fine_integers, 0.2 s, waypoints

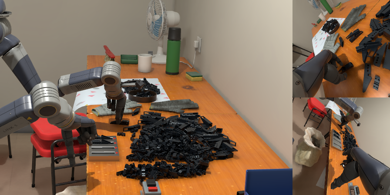R 405 -320 843, 26 3 -97, 41 90 14, 72, tips 15 -12 123, 16 105 124, 6 43 74, -9 40 67, -21 39 59. L 547 171 771, -1 0 -100, -26 -97 1, 16, tips 15 -24 124, 16 -66 125, 7 -44 74, -10 -40 66, -21 -39 59. Base. Camera 413 -1566 1377, 13 95 -28, 99 -12 4
40461,-31989,84335,6283,28214,1283,7163,1512,-1229,12299,1554,10548,12381,587,4319,7411,-943,4006,6658,-2104,3940,5930,54706,17128,77098,31103,-4071,-73,1589,1517,-2416,12390,1559,-6638,12494,661,-4372,7389,-968,-4032,6608,-2108,-3940,5931,0,0,0

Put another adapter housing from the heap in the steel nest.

40469,-32015,84320,6196,28178,1121,7126,1493,-1193,12310,1572,10564,12422,586,4318,7401,-947,4022,6657,-2067,3846,6007,54685,17147,77084,31027,-4274,-48,1151,1566,-2964,12348,1608,-6266,12455,660,-4372,7294,-969,-4034,6545,-2097,-3935,5828,-26,-10,1
